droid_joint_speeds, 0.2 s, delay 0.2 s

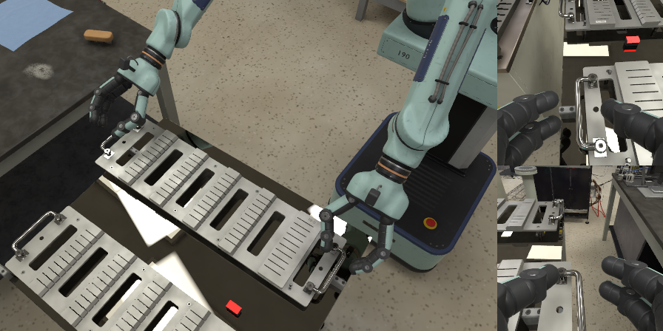R joints 60 62 42 69 48 5 -25, 825 -631 90, 88 0 -47, -2 -100 -3, 45, tips 0 -35 177, 15 33 178, -15 33 178. L joints -59 75 -52 99 -19 -9 161, 749 -11 85, 72 3 -70, 7 -100 2, 45, tips 0 34 176, 15 -33 178, -15 -33 178. Torso joints 505. Camera 1104 43 852, -43 -36 -83, -63 78 -1

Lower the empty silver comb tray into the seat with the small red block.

[0.00, 0.15, 0.04, -0.11, -0.04, -0.01, -0.07, 0.79, 0.000, 0.013, 0.000, 0.000, -0.012, 0.000, 0.000, -0.012, 0.000, 0.09, 0.10, 0.07, -0.08, 0.43, -0.04, -0.38, 0.80, 0.000, -0.013, 0.000, 0.000, 0.012, 0.000, 0.000, 0.012, 0.000, -0.002]
